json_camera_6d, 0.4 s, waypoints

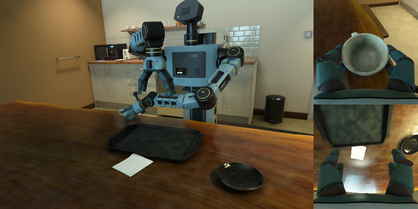R -2 -54 828, 5 95 29, 88 9 -46, 112, tips 19 -66 131, 19 66 131, -19 66 131, -19 -66 131. L -163 47 1343, -61 35 71, 67 -25 70, 88, tips 19 51 131, 19 -54 131, -19 -51 131, -19 51 131. Camera 469, -5 -96 -29
{"right": {"position": [-0.002, -0.054, 0.828], "rotation": [0.465, -0.283, 0.839, 0.884, 0.091, -0.459], "gripper": 0.112, "thumb": [0.019, -0.066, 0.131], "index": [0.019, 0.066, 0.131], "middle": [-0.019, 0.066, 0.131], "ring": [-0.019, -0.066, 0.131]}, "left": {"position": [-0.163, 0.047, 1.343], "rotation": [-0.426, -0.901, 0.085, 0.671, -0.251, 0.698], "gripper": 0.088, "thumb": [0.019, 0.051, 0.131], "index": [0.019, -0.054, 0.131], "middle": [-0.019, -0.051, 0.131], "ring": [-0.019, 0.051, 0.131]}}

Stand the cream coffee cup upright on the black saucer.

{"right": {"position": [-0.002, -0.054, 0.828], "rotation": [0.465, -0.282, 0.839, 0.884, 0.091, -0.459], "gripper": 0.112, "thumb": [0.019, -0.066, 0.131], "index": [0.019, 0.066, 0.131], "middle": [-0.019, 0.066, 0.131], "ring": [-0.019, -0.066, 0.131]}, "left": {"position": [-0.164, 0.037, 1.339], "rotation": [-0.425, -0.901, 0.086, 0.671, -0.251, 0.698], "gripper": 0.070, "thumb": [0.019, 0.037, 0.131], "index": [0.019, -0.027, 0.131], "middle": [-0.019, -0.029, 0.131], "ring": [-0.019, 0.030, 0.131]}}
